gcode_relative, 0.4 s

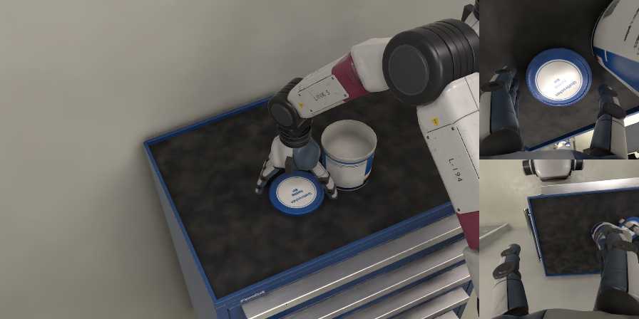R 460 26 245, 0 0 -100, 0 100 0, 126, tips 0 -75 145, 23 74 147, 0 74 147, -23 74 147. L 547 339 27, 0 0 -100, -65 -76 0, 126, tips 0 76 145, 23 -74 146, 0 -74 147, -23 -74 147. Camera -146 671 982, 64 -20 -75, -39 -92 -9

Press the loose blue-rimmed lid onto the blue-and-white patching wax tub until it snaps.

T2 G91 G1 X-0.1 Y0.1 Z-8.6
